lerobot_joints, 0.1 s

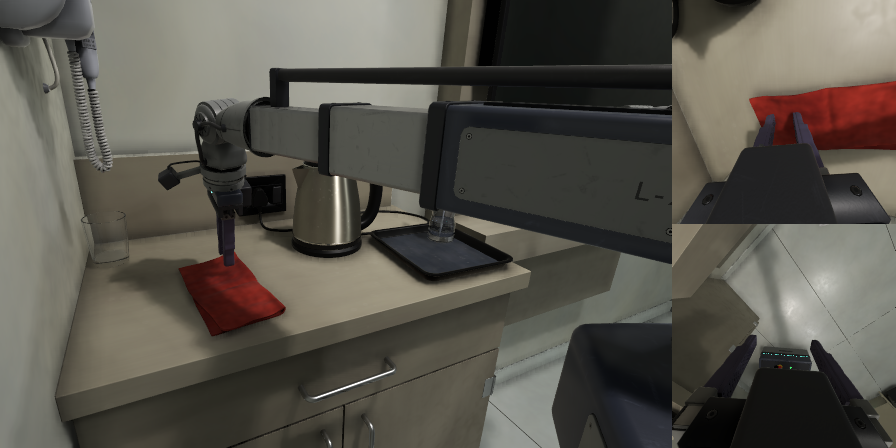R joints -18 161 209 0 -90 18, 784 65 36, 0 0 -100, 0 -100 0, 80. L joints 67 107 110 5 -79 -111, 326 776 41, 16 15 -98, -67 -71 -22, 26. Torso joints 705. Camera -216 395 328, 90 29 -34, 32 -95 3
{"right_j1.pos": -17.7, "right_j2.pos": 160.9, "right_j3.pos": 209.1, "right_j4.pos": 0.0, "right_j5.pos": -90.1, "right_j6.pos": 17.7, "right_grip.pos": 100, "left_j1.pos": 67.2, "left_j2.pos": 107.2, "left_j3.pos": 109.6, "left_j4.pos": 5.0, "left_j5.pos": -78.5, "left_j6.pos": -110.9, "left_grip.pos": 32, "t1.pos": 704.7}

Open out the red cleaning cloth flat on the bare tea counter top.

{"right_j1.pos": -17.7, "right_j2.pos": 161.0, "right_j3.pos": 209.2, "right_j4.pos": 0.0, "right_j5.pos": -90.0, "right_j6.pos": 17.7, "right_grip.pos": 100, "left_j1.pos": 68.4, "left_j2.pos": 103.6, "left_j3.pos": 105.9, "left_j4.pos": 4.4, "left_j5.pos": -80.8, "left_j6.pos": -94.8, "left_grip.pos": 32, "t1.pos": 704.7}
